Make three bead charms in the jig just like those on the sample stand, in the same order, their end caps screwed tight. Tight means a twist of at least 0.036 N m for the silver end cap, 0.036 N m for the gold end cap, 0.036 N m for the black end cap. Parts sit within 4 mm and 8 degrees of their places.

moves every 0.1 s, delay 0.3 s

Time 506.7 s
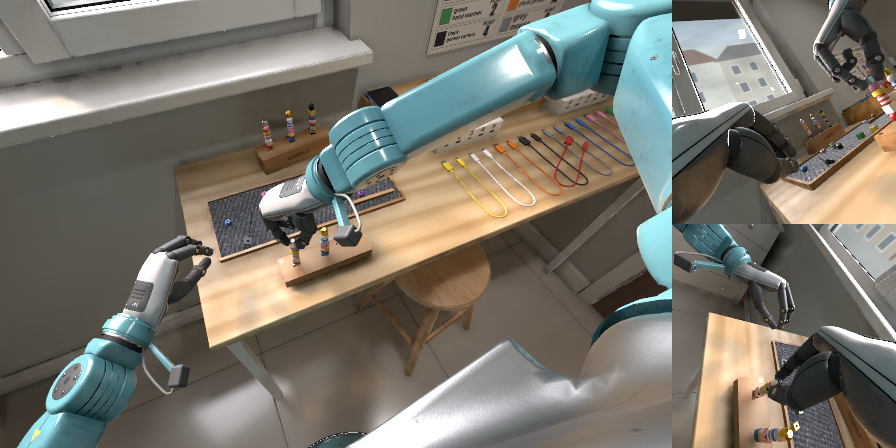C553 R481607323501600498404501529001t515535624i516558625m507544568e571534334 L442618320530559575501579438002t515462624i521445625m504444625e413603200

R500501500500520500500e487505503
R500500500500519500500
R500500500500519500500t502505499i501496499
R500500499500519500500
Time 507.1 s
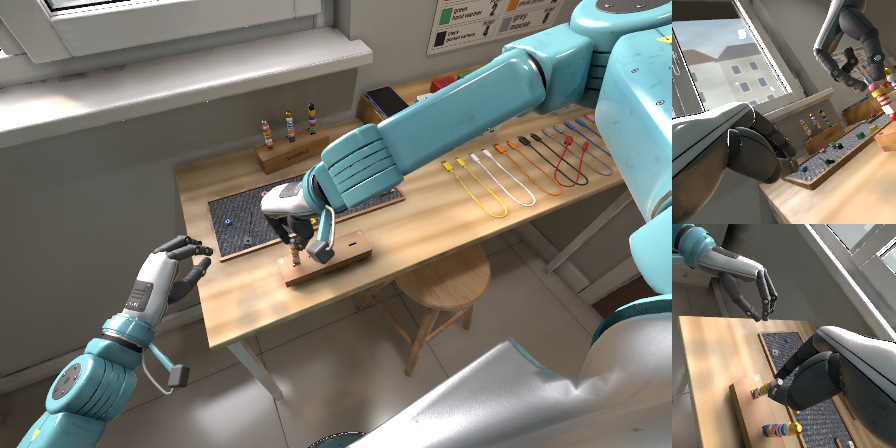C553 R481607323500600499414501551001t515535624i516558625m507544568e568538335 L442618320530559575501579438002t515462624i521445625m504444625e413603200

R500500500500520500500m500500499
R500500500500518500500t501503500i500496499
R500500500501511500500e486501502
Rt501503499m500500501
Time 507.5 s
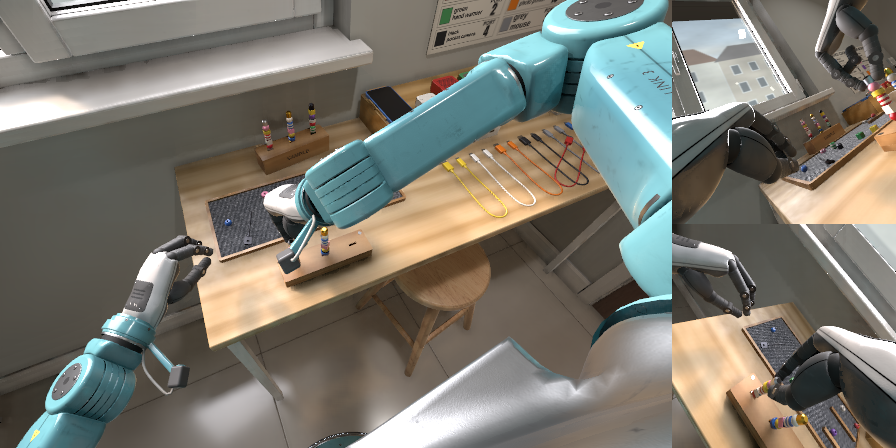C553 R481607322499600499434501575001t515535624i516558625m507544568e562540336 L442617320530559575501579438002t515462624i521445625m504444625e413603200

R500501500500501499500
R500500500
R500500500500500500500
Rt500502500i500498500
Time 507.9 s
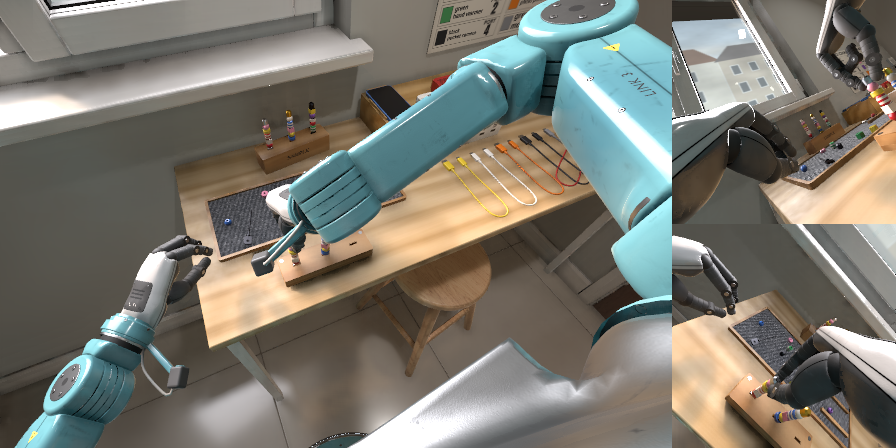C553 R484604322499600500449500586001t515535625i516557625m507544567e560539335 L446615320531559575500579438002t515462624i521445625m504444625e413602200

R500501500t500500501i500499500
Rt500499500i500501500
Rt500498500i500502500
Rt501498499i500503499
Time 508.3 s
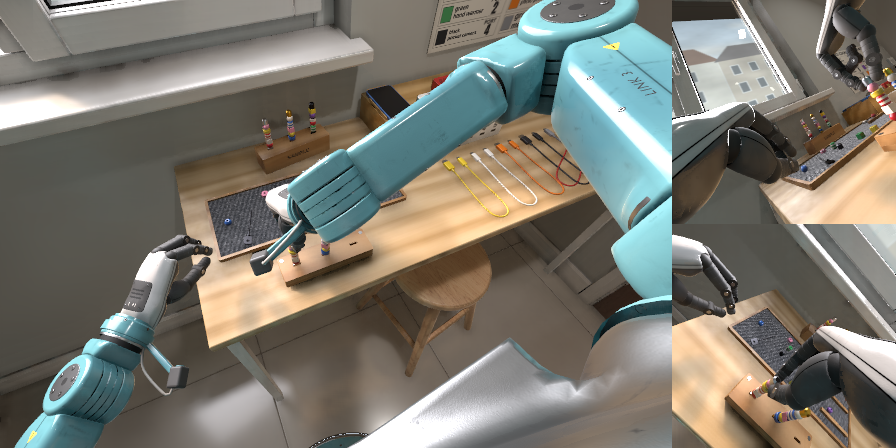C553 R484604322499600499450500586001t515535624i516558626m507544568e560538335 L446615320531559575500579438002t515462624i521445625m504444625e413601200

Rt500497500i499503500
Rt500495500i499507500m500500502
Rm500499504
Rt500497500i500504500
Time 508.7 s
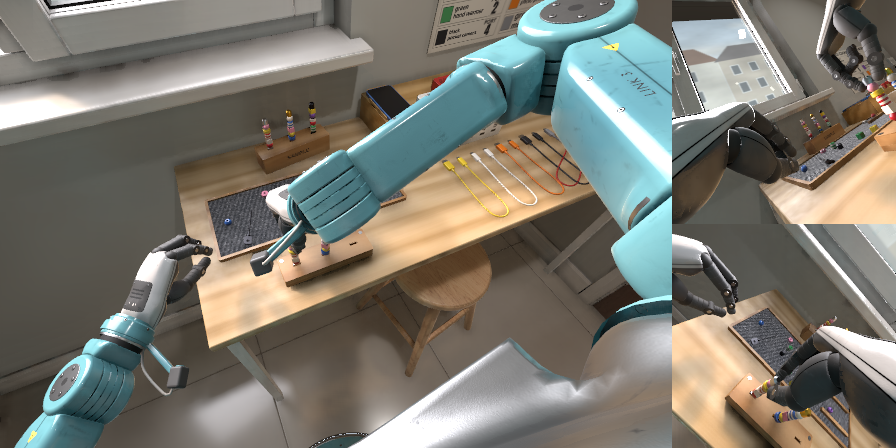C553 R484604322499600499450500586004t515533624i516560625m507544568e560539335 L446615320532559575500579438002t515462624i521445625m504444625e413601200

Rm499499503
Rt500499500m499500502
Rm500500502
hold
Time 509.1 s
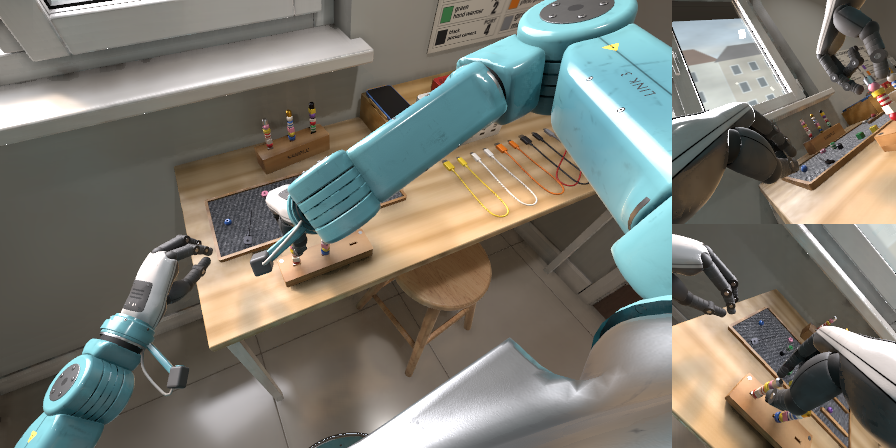C553 R484605322499600499450500586011t515528624i515566626m506543572e560539335 L446615320532559575500579438002t515462624i521445625m504444625e413601200

Rm500500501
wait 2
R500494500
R500488500
R497485502500496500500
R493487506500491501500
R490492510501487502500
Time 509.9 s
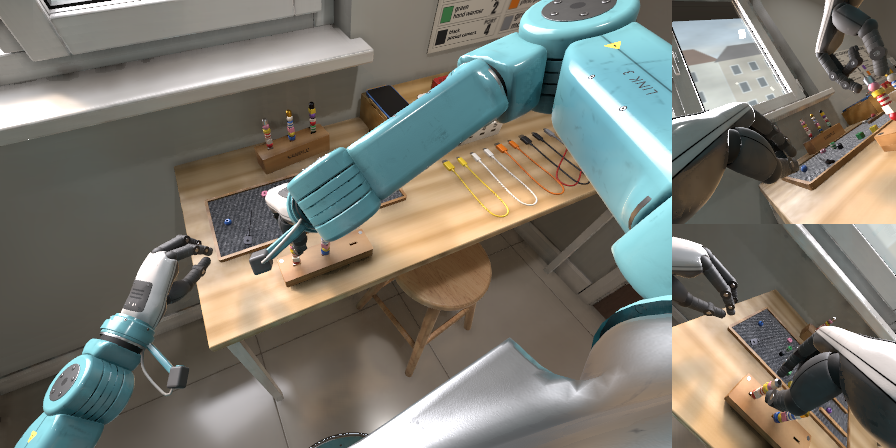C553 R484604322499600499450500586012t515528624i515566626m506543574e560538335 L446615320532559575500579438002t515462624i521445625m504444625e413601200

R489498512501484502500
R488500512501482502500e510495498
R487500512501482502500
R487501511501482502500
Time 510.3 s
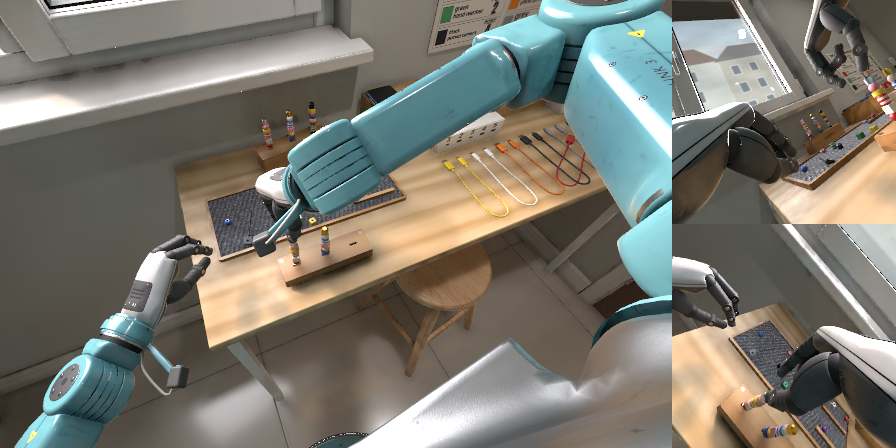C553 R481599325498600500438499579012t515528624i515566626m506543574e563535334 L446615320532559575500579438002t515462624i521445625m504444625e413601200

R488503510501482502500
R488502510501482502500
R488502510501482502500
R487504511501483502500
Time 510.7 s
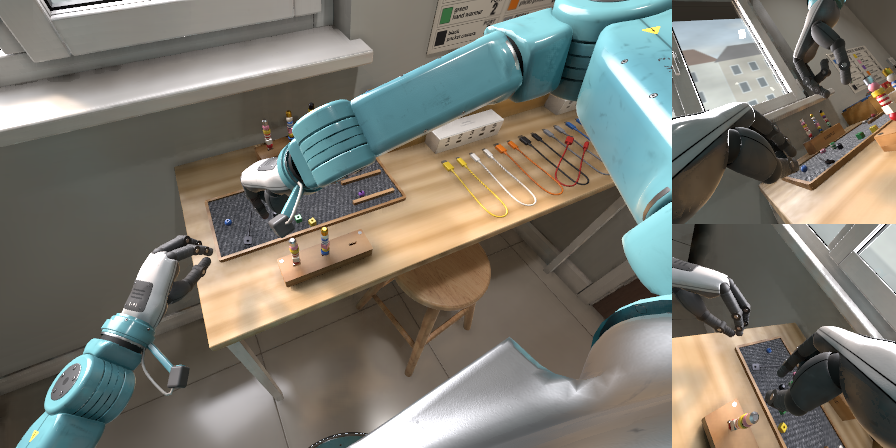C553 R475600330496600501420496560012t515528624i515566626m506543574e566534334 L445616321532559575500579438002t515462624i521445625m504444625e414602201

R486506512501483502500
R485508513501482502500e488493501
R485510514501482502500
R484511515501482502500
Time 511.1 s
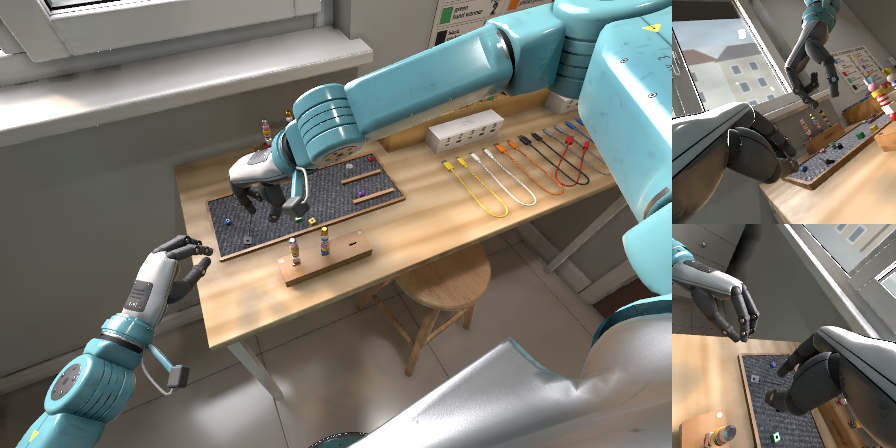C553 R470601334493600500408493538012t515528624i515566626m506543574e566534334 L445616320531559575500579438002t515462624i521445625m504444625e414602201

R484511516501482502500
R484511516502484502500
R486511513501486502500
R490509509501489502500
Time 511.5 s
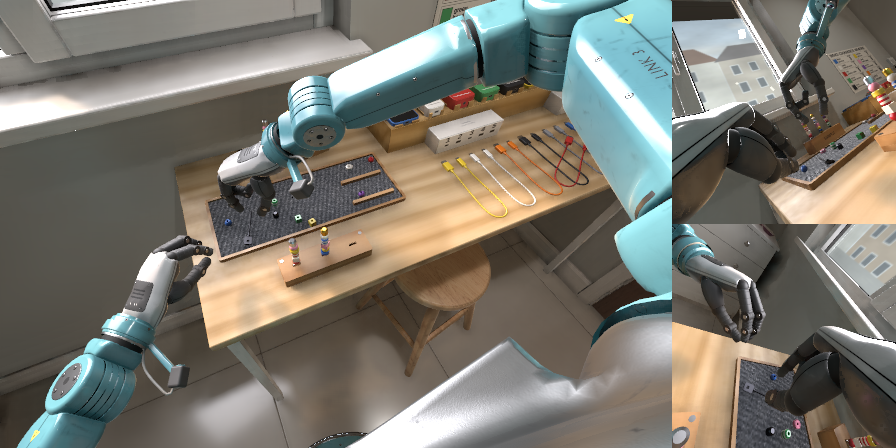C553 R460607340491600499401491511012t515528624i515566626m506543574e556533336 L442617320530559575501579438002t515462624i521445625m504444625e413603200

R494506506501493501500
R497503503
R499501501500499500500
hold
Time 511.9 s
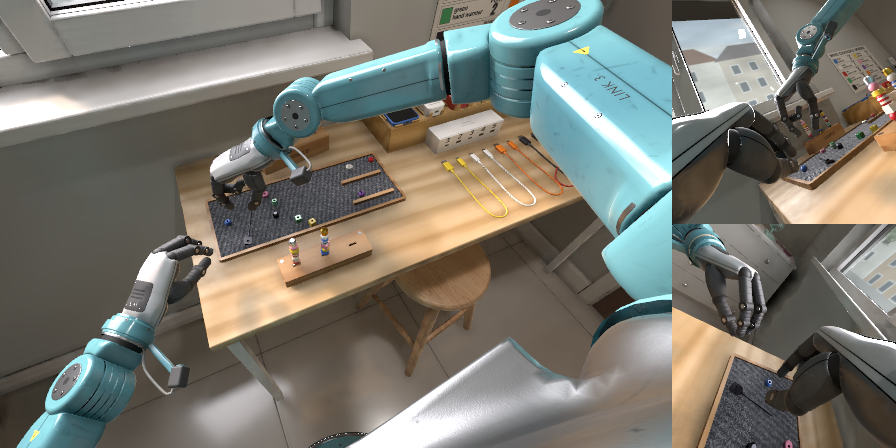C553 R458609345488599499401488494012t515528624i515566626m506543574e554539335 L445616321531559575500578438002t515462624i521445625m504444625e414602201

hold
hold
Rt500496501i499506501
Rt500484502i499519502
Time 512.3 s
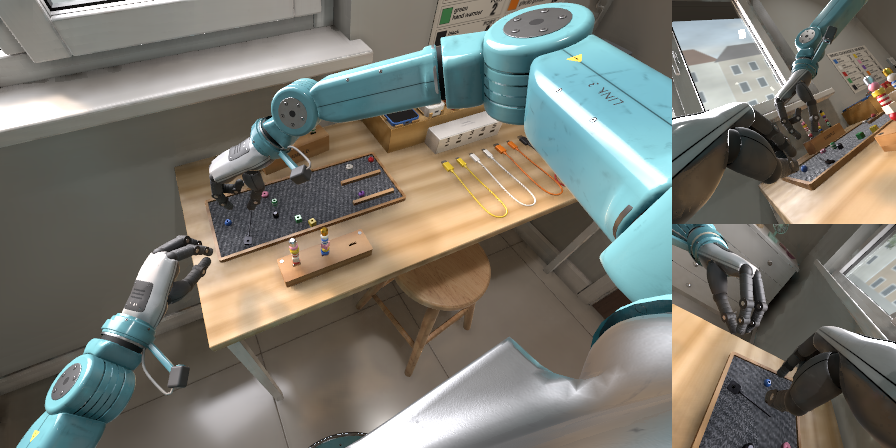C553 R458610345488599499401488493012t515528624i515566626m506543574e553541335 L445616321531559575500579438002t515462624i521445625m504444625e414602201

Rt500471501i500531500
Rt500467498i500531497
Rt500475496i501520496
hold
hold
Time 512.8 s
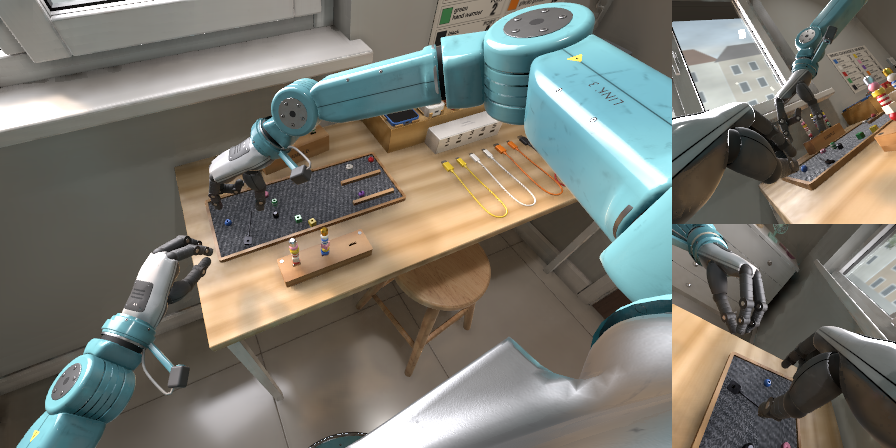C553 R458610345488599499401488493046t515507626i515591627m506543574e553541335 L445616321532559575500579438002t515462624i521445625m504444625e414602201

hold
hold
hold
hold
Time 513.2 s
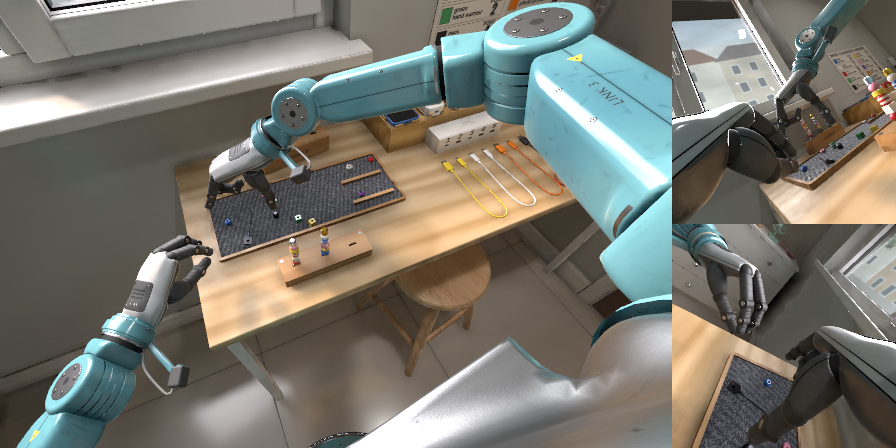C553 R458610345488599499401488493070t515488623i515601625m506543574e553541335 L445616321532559575500579438002t515462624i521445625m504444625e414602201

R500501500t500510502i499498500
R500502500t500515502i499492500
R500503500t500516498i500490500
R501504500t500513492i500493498
R501507500t500512485i500492490
R500509500t501510486i501489483
R499510500t501511490i501490484
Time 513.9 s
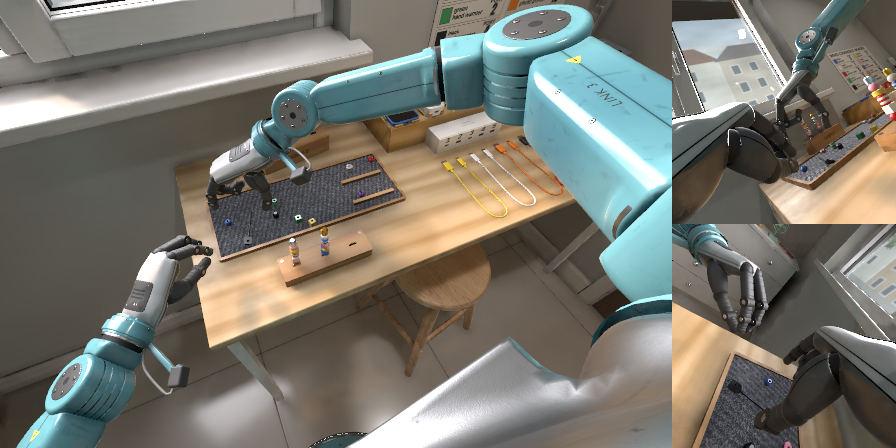C553 R458611345488599499401488493048t515504623i515591626m506543574e553542335 L445616321532559575500579438002t515462624i521445625m504444625e414602201

R499511501t502513495i502490491
R499513501t501515498i501490498e496506500
R500515500t501510499i501489500
R500516499t501505500i501488500
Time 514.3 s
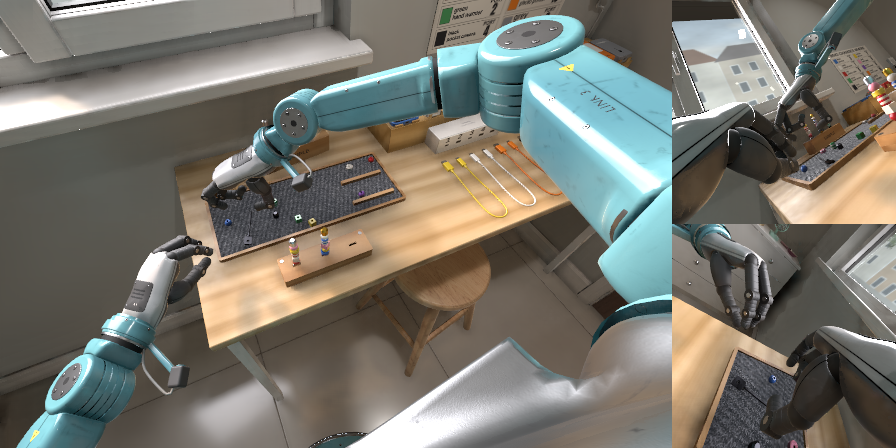C553 R458614345488599499401488493029t516517608i516578610m506543574e552544334 L445616321532559575500579438002t515462624i521445625m504444625e414602201

R501516498i501495500
R501516499t500503500i500495500
R500515499t499495499i500498499
R499513500t500498499i501494498m500500497
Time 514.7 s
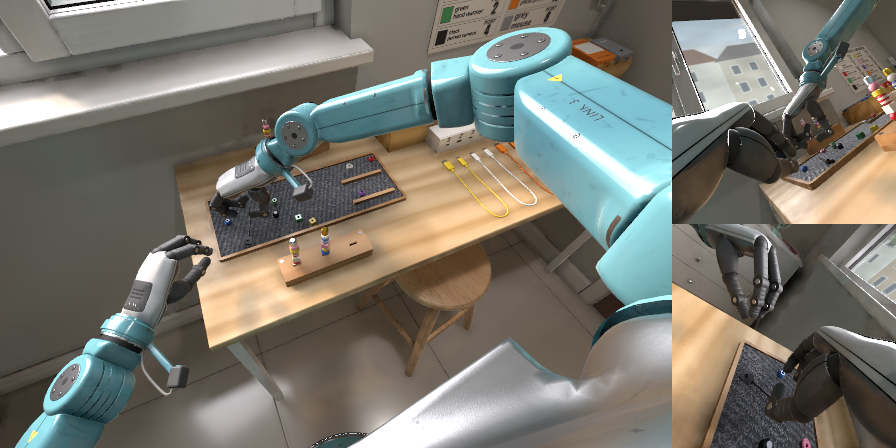C553 R458620345488599499401488493008t518531606i518564608m506543574e551547334 L446615320531559575500579438002t515462624i521445625m504444625e413601200

R500509501t500501500i500499500m500501500
R500505501i500500501m500500501
R500502500i500501501
Rt500501499i500498499m500499500
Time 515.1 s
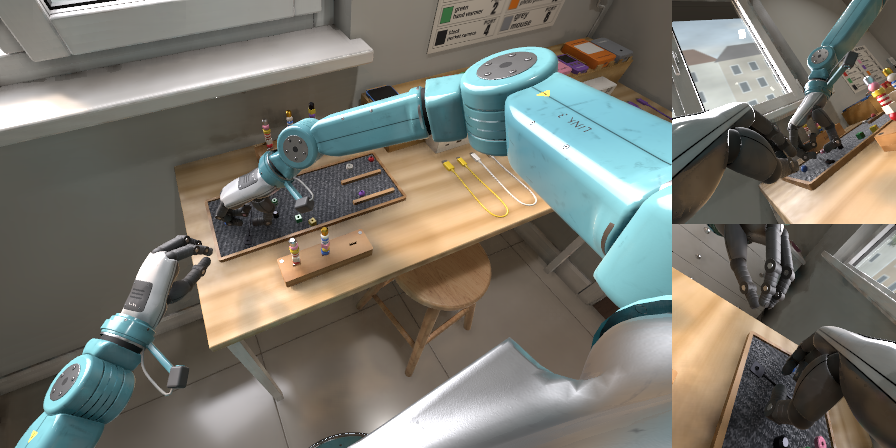C553 R458625345488599499401488493008t517529606i518561607m506543573e550551333 L446615320531559575500579438002t515462624i521445625m504444625e413601200

Rt500501500i500499500m500500501
Rt500501500i500501500
R501501501i500501500m500501500
R501503500
R501506500
R500506500
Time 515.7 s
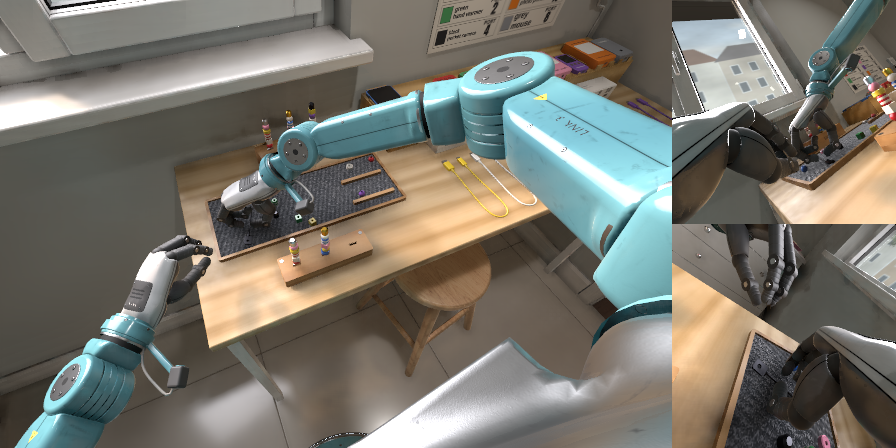C553 R458627345488599499401488493004t517533606i518560608m506543575e550552333 L446615320532559575500579438002t515462624i521445625m504444625e413601200

R499504500
R499502500
Rt500500501
hold
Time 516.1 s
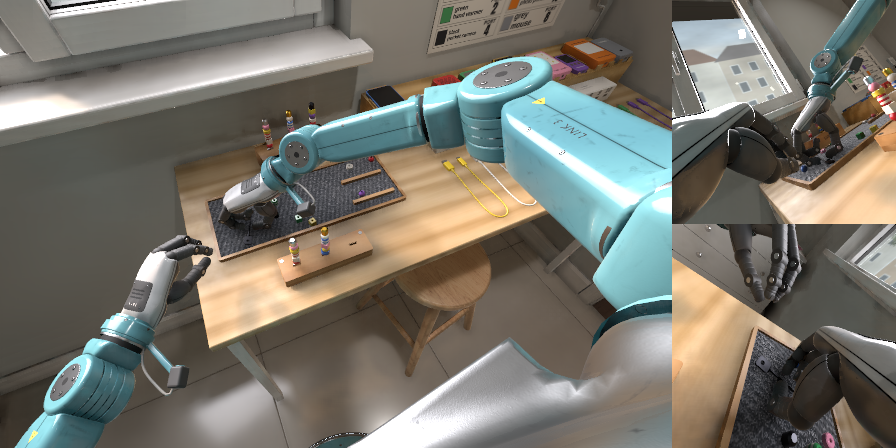C553 R458629345488599499401488493004t517534606i518561608m506544574e550554332 L446615320532559575500579438002t515462624i521445625m504444625e413602200

Rt500502501i500498500
Rt500504501i500495501
hold
Ri501495500
Ri501494499
Rt500501500
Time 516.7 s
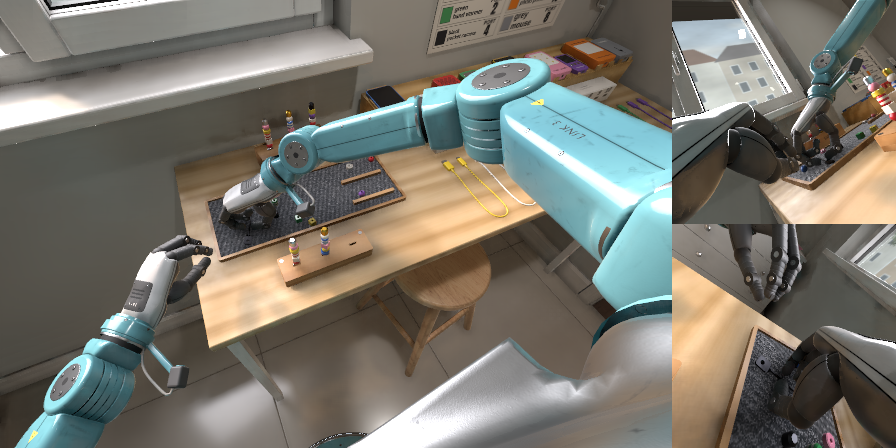C553 R458629345488599499401488493001t517536606i518559608m506544574e549554332 L445615320531559575500579438002t515462624i521445625m504444625e413602201

Rt500502501
Rt500499500i500499500
Rt500501499i500498499m500500499
Ri501497498m500500497
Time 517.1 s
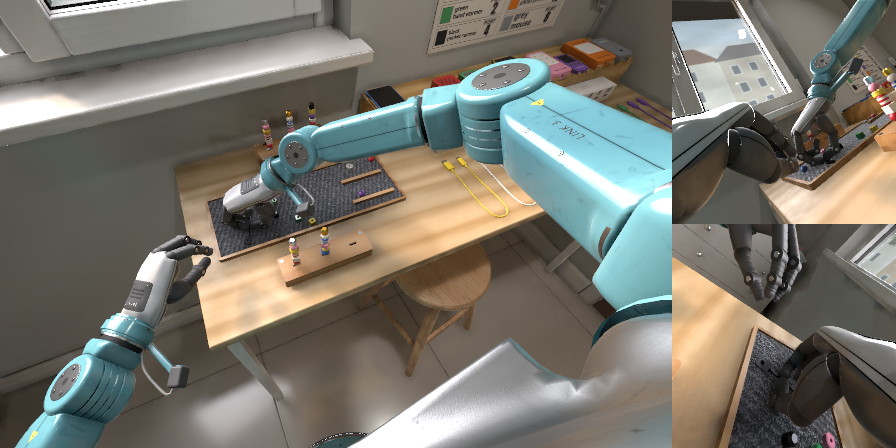C553 R458629345488599499401488493000t517538606i519552608m506544574e549554332 L446615320532559575500579438002t515462624i521445625m504444625e413602201

Rt501503499i501496498
Rm500500497
R501500499m500500497
R501499499m500500497
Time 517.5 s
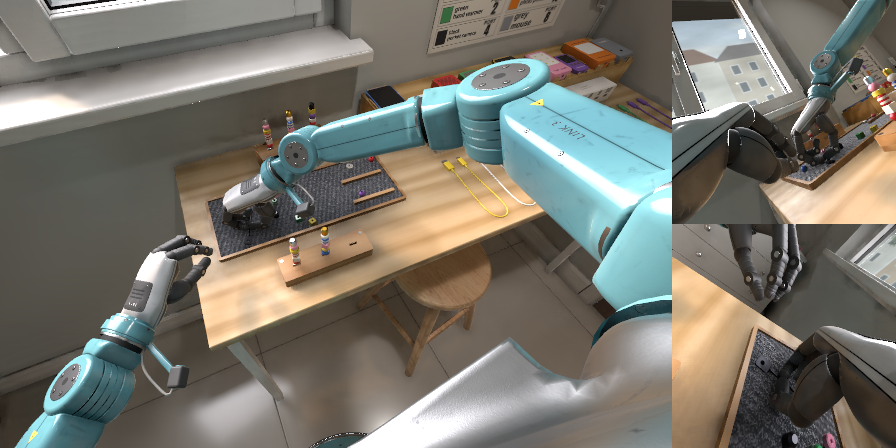C553 R458629345488599499401488493000t517538605i519552608m506544573e549554332 L446615320532559575500579438002t515462624i521445625m504444625e413602200

R501496500m500500497
R500493501
R500491501m500500497
R500491500e500491502
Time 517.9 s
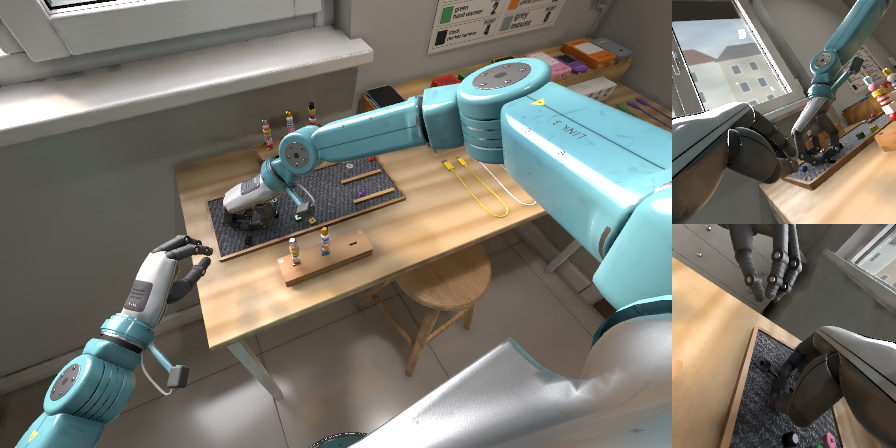C553 R458629345488599499401488493000t518539606i520551608m506544569e550554332 L446615320532559575500579438002t515462624i521445625m504444625e413602200

R500490499
R500489499
R501491499
R500493500
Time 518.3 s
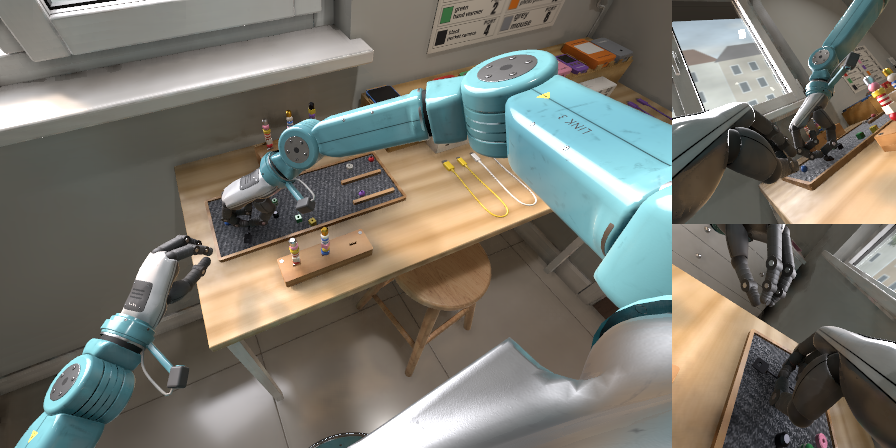C553 R458626345488599499401488493000t518539606i520551608m506544566e550551333 L446615320532559575500579438002t515462624i521445625m504444625e413601200

R500496500
hold
R500499500
hold
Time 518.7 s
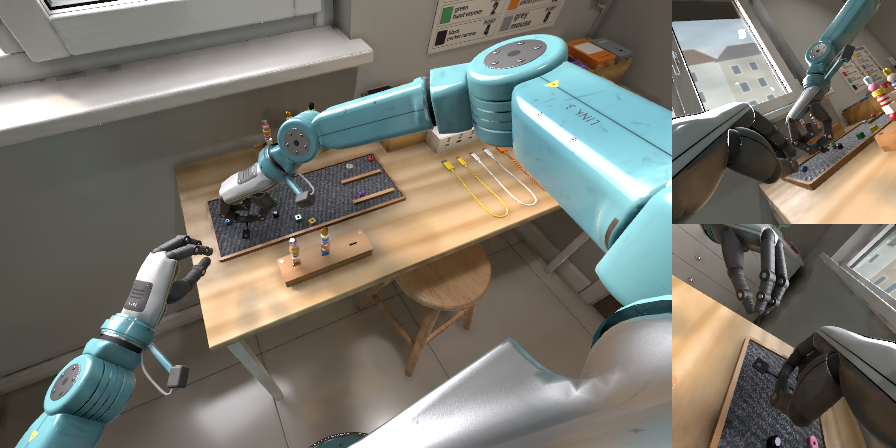C553 R458622345488599499401488493000t518539606i520551608m506544565e551548334 L446615320531559575500579438002t515462624i521445625m504444625e413602200

hold
R504498501502500500500
R509496502504500501500
R517494504507500501500
R524493505509500501500e519476502
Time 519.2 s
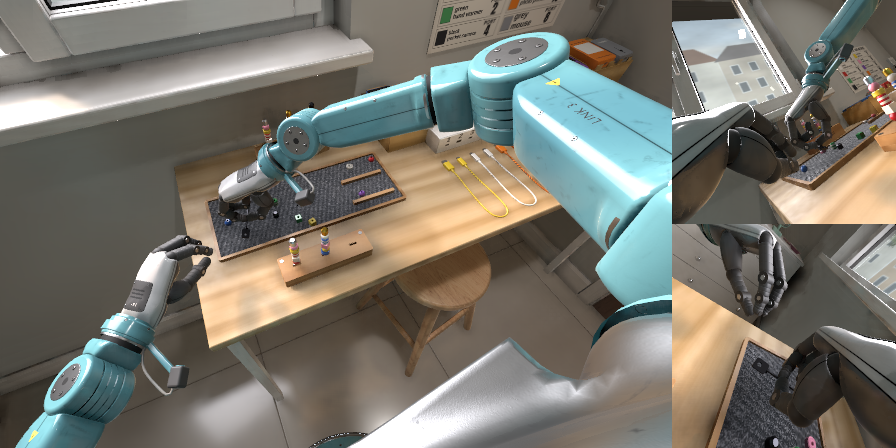C553 R458621345488599499401488493000t518539606i520551608m506544565e551548334 L446615320532559575500579438002t515462624i521445625m504444625e413602200

R531490505512501501500e523468501
R535489503513500501500e534481498
R535490500514500501500
R533491501515501502500
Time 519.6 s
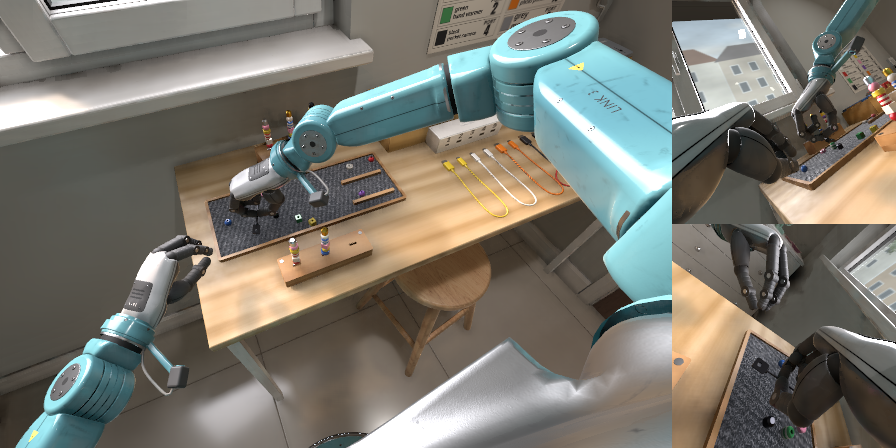C553 R465619347487599508401488492000t518539606i520551608m506544565e557542334 L446615320532559575500579438002t515462624i521445625m504444625e414601200

R532490501515501502500
R532490500515500501500
R531492499516500501500
R529493498516501502500
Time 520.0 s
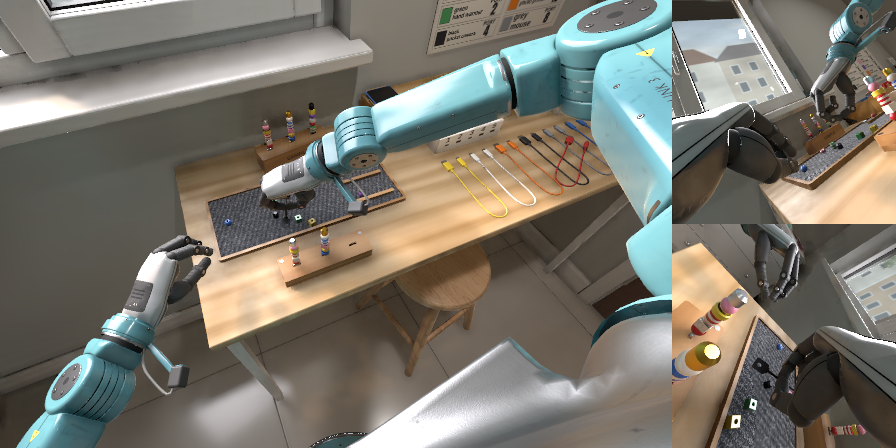C553 R479615348485595528401487490000t518539606i520551607m506544565e574540332 L445616321532559575500579438002t515462624i521445625m504444625e414602201

R526495496515501502500
R524497495515500501500
R522499493515500501500
R521500491515501502500
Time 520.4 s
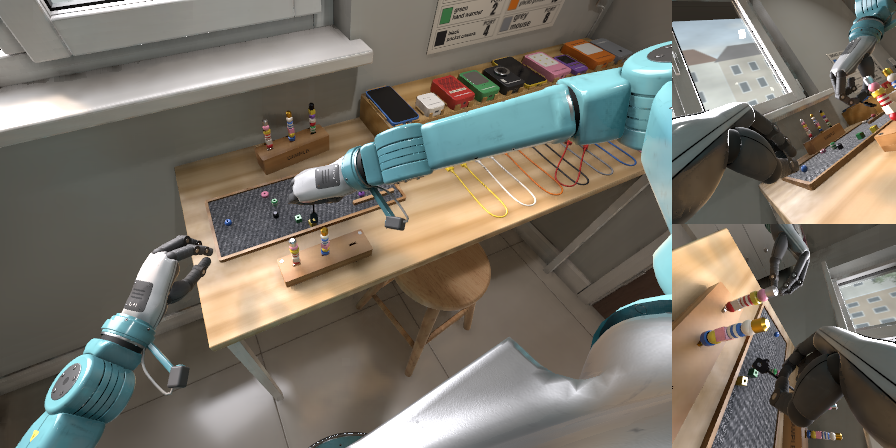C553 R492611349483586548402487488000t518539606i520550607m506544565e590546325 L445616321532559575500579438002t515462624i521445625m504444625e414602201

R519500488515501502500
R517501486515501501500t500503499m500501499
R516502486516500501500
R515503487516500502500
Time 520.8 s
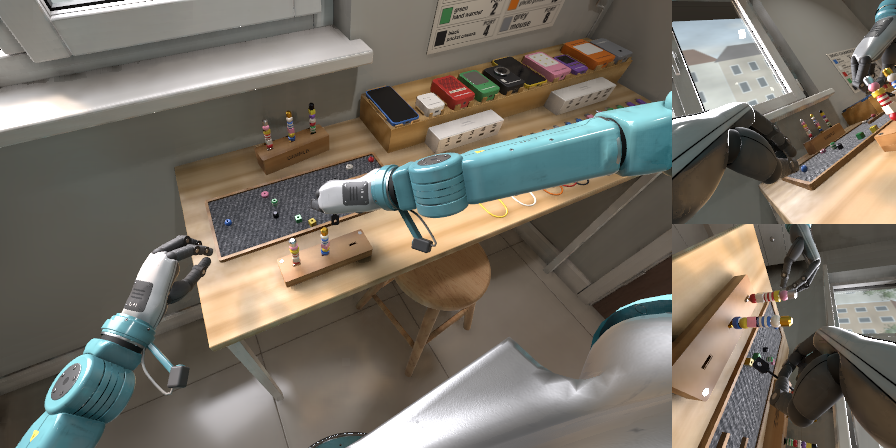C553 R501610346482574565402488486000t518539606i520550607m506544565e601550318 L445616321532559575500579438002t515462624i521445625m504444625e414602201

R514503487514500502500
R511503488511501501500
R507502491508500501500
R504502494506500501500
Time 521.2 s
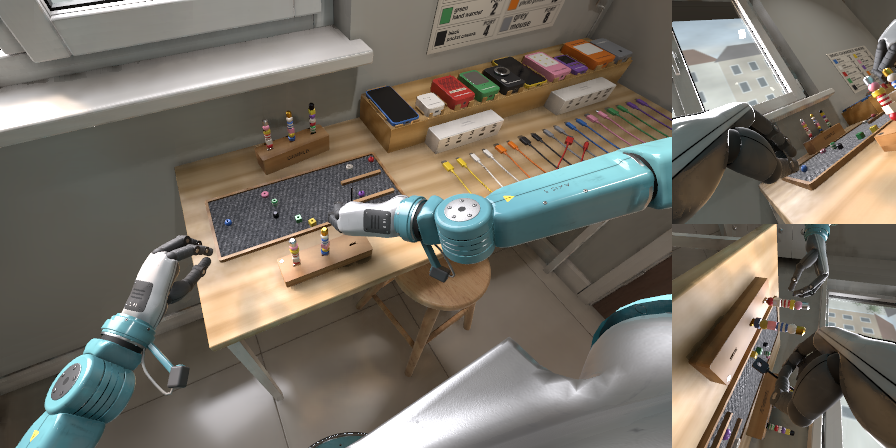C553 R508610341481557580402489485000t518539606i520550607m506545564e606553312 L445616321532559575500579438002t515462624i521445625m504444625e414602201

R500503497t500503498i500497498
R497504499
R495504501
R495503500
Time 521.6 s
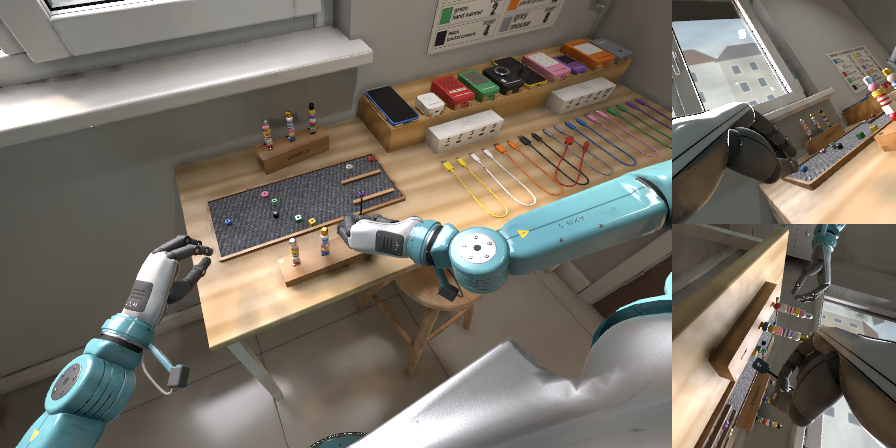C553 R511610338480547586402489483000t518540606i520550607m506545564e608555310 L445616321532559575500579438002t515462624i521445625m504444625e414602201

R496502500
hold
hold
hold
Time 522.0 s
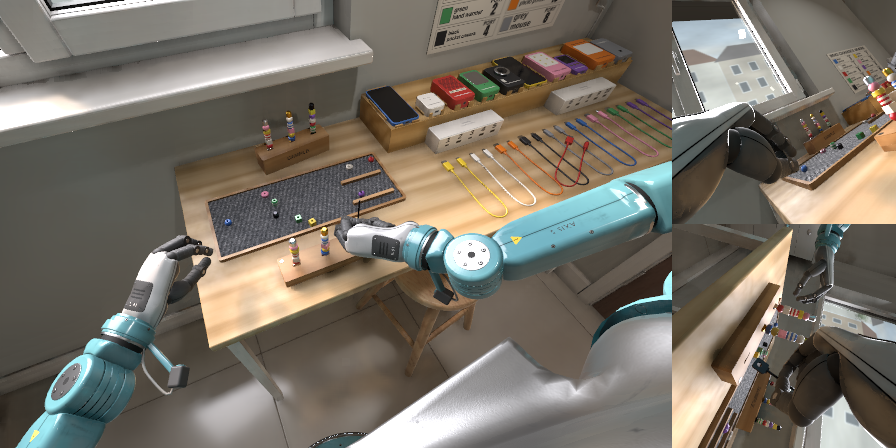C553 R510612337480546587402489484000t518540606i519550607m507545564e606557310 L445616321531559575500579438002t515462624i521445625m504444625e414602201

R500501500500499500500
R499503500500498500500
R499504500500497500500
R499504500500497500500
R499503501500498500500
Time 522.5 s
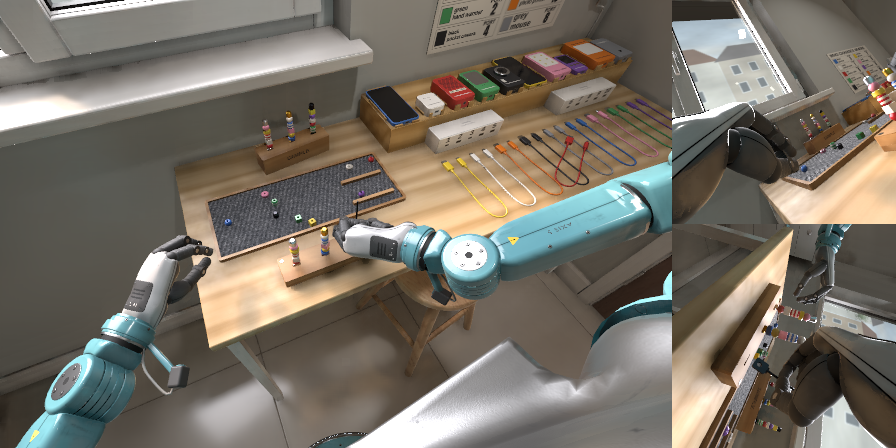C553 R509612337480546587402489483000t518540606i519550607m507545564e606557311 L445616321532559575500579438002t515462624i521445625m504444625e414602201

hold
hold
hold
R499501501
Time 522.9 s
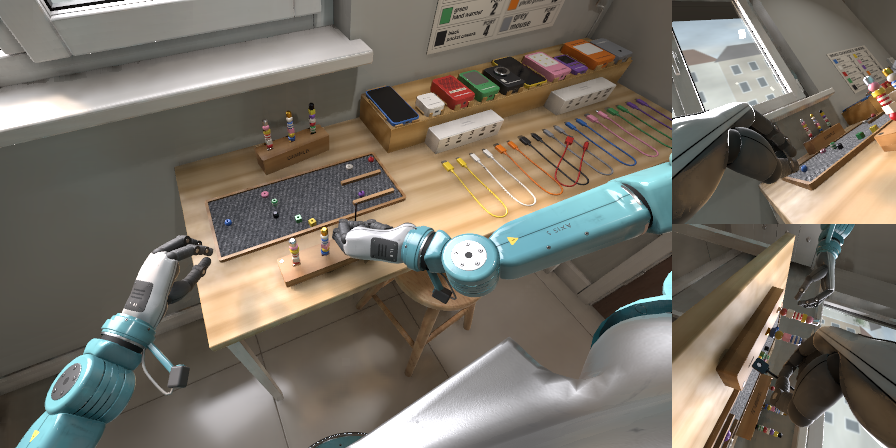C553 R509614337477546586403489480000t518540606i519550607m507545564e606557311 L445616321532559575500579438002t515462624i521445625m504444625e414602201

R499502502
R499502502
R499502501
R499502501
R499502501
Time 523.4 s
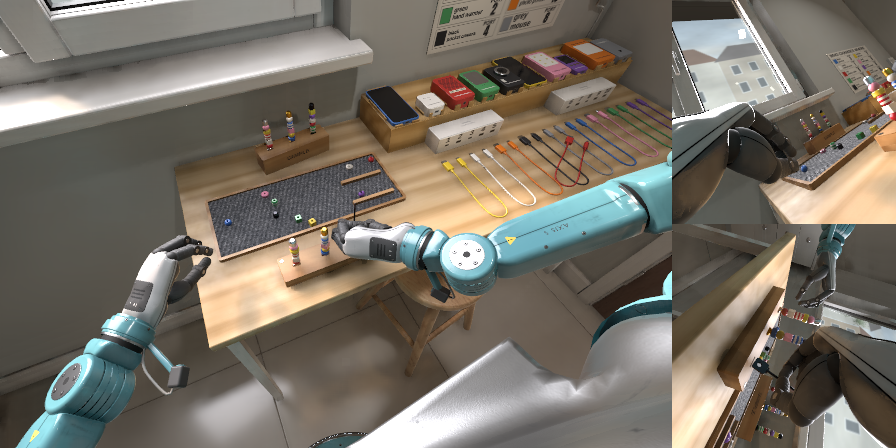C553 R508614338477545586403489479000t518540606i519550607m507545564e606558311 L445616321532559575500579438002t515462624i521445625m504444625e414602201

hold
hold
hold
R501500499504500501500
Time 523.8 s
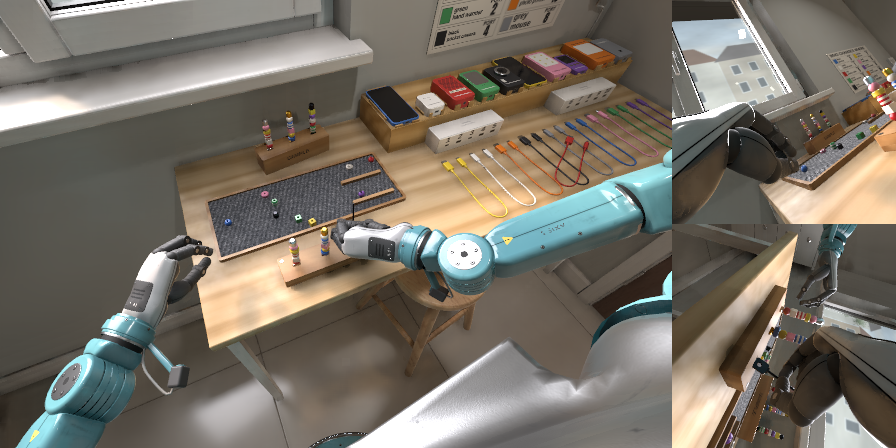C553 R508615339477545586403489479000t518540606i519550607m507545564e605558311 L445616321532559575500579438002t515462624i521445625m504444625e414602201

R502500497507500503500
R502501496508500504500e498506500
R501501497508500504500
R501500498509500503500
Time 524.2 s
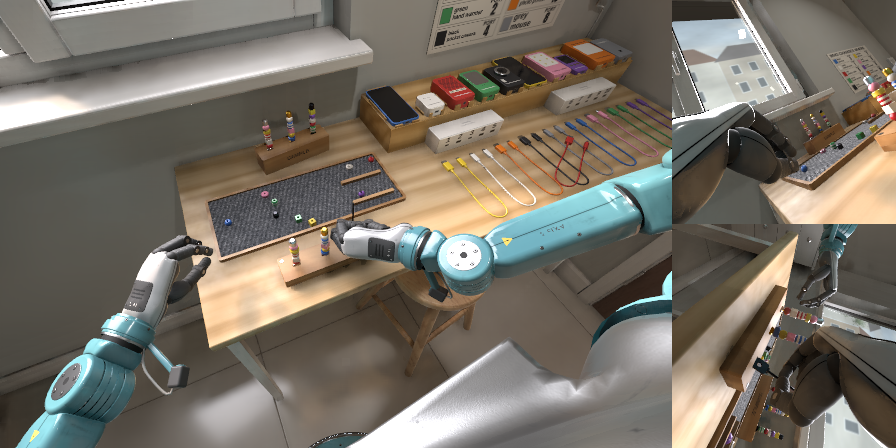C553 R508615339476544587403489479000t518540606i519550607m507545564e605559311 L445616321532559575500579438002t515462624i521445625m504444625e414602201

R502501497509500503500
R502502497508500503500
R501502497507500503500
R500501498506500503500
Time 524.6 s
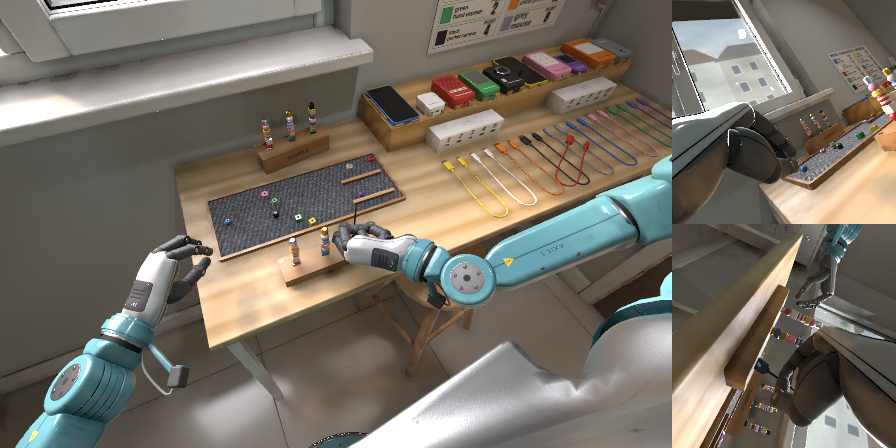C553 R509614337474532591403486478000t518540606i519550607m507545564e605561310 L446615320532559575500579438002t515462624i521445625m504444625e414602200

R500501498504500503500
R501501499502500501500
hold
R500500500
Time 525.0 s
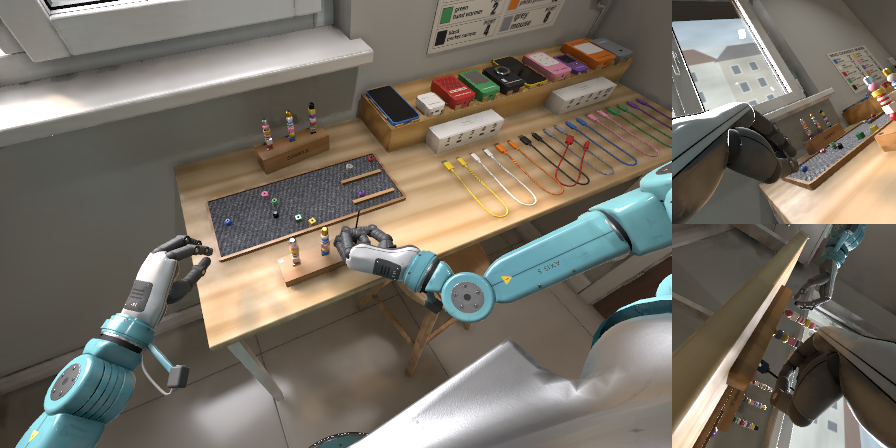C553 R509614336473522594404485476000t518540606i519550607m507545564e604564310 L445615320531559575500579438002t515462624i521445625m504444625e414602200

hold
hold
R500501500
hold
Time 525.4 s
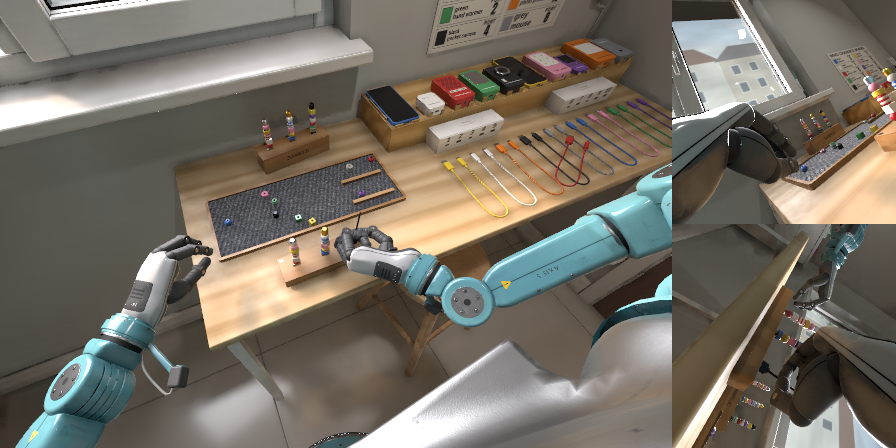C553 R509615336473519594404484476000t518539606i519550607m507545564e603565309 L445615320531559575500579438002t515462624i521445625m504444625e414602201

R500502499
hold
R500502499
R500502499
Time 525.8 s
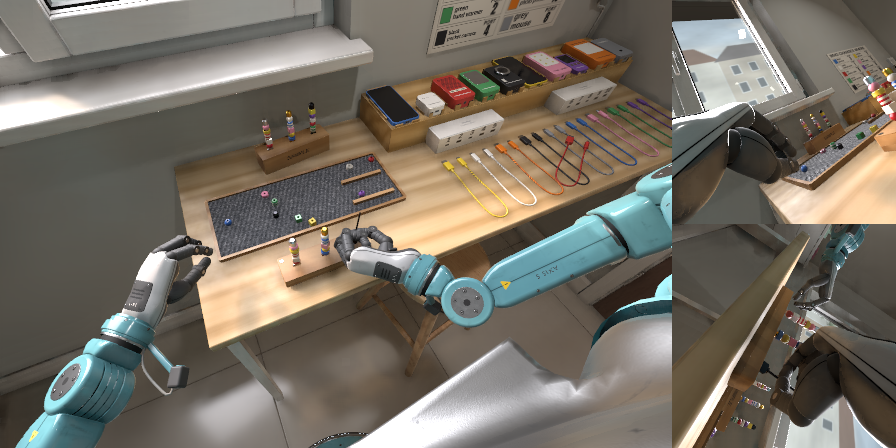C553 R509615336473519594404484476000t518539606i519550607m507545564e603565309 L446615320532559575500579438002t515462624i521445625m504444625e414602200

R500503499
hold
R501502500
hold
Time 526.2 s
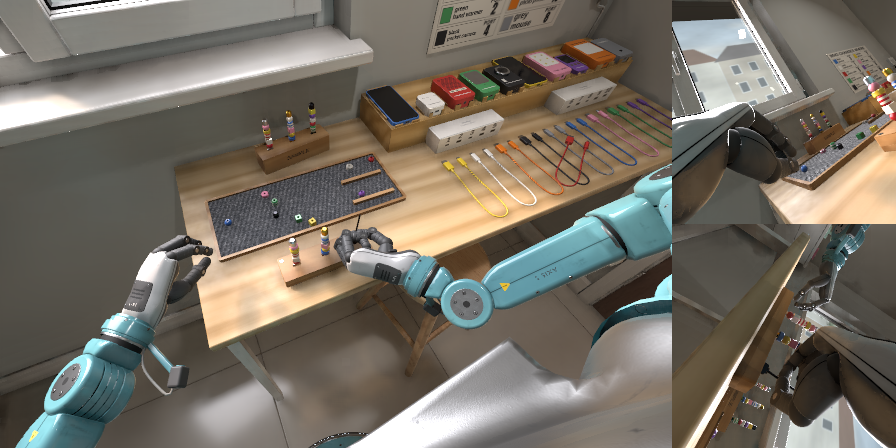C553 R509615336473519594404484476000t518539606i519550607m507545564e603566309 L446615320532559575500579438002t515462624i521445625m504444625e414602201

hold
Rt500501499i500498499
Rt501500500i500499500
Rt500499500i500501500
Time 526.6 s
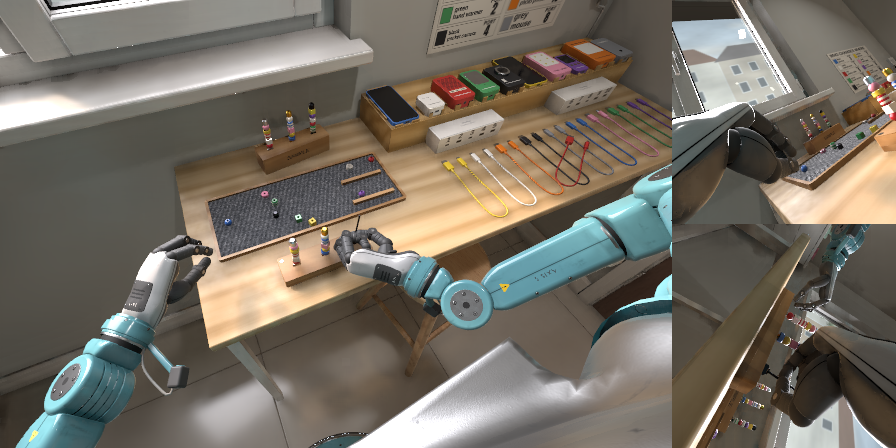C553 R509616335473519594404484476000t517539606i519550607m507545564e603566309 L445616320532559575500579438002t515462624i521445625m504444625e414602201

Rt500498500i500502500
Rt500497500i500502500
Rt500496500i500503500
Rt500496500i499508500m500500502
Rt500498500i498508500m500499507
Ri499505500m500498508
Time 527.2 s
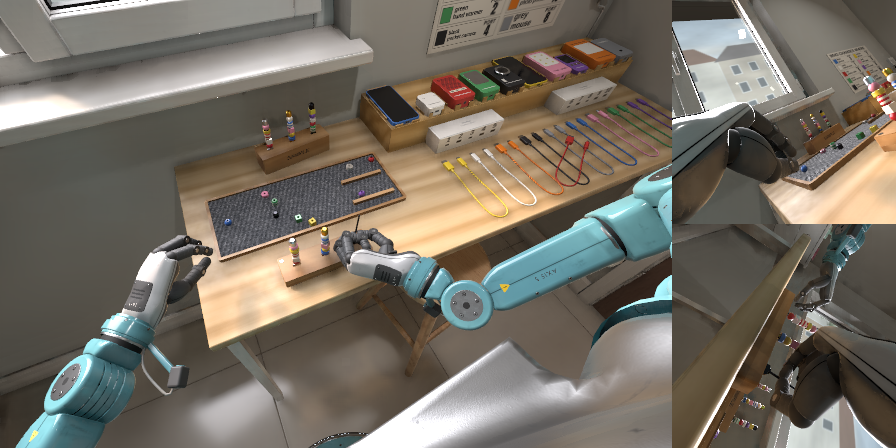C553 R509616335473519594404484476000t517538606i519552607m507545564e603566309 L446615320532559575500579438002t515462624i521445625m504444625e414602201

Rm500498505
Ri500499500m500500503
hold
Rt500500501m500501502
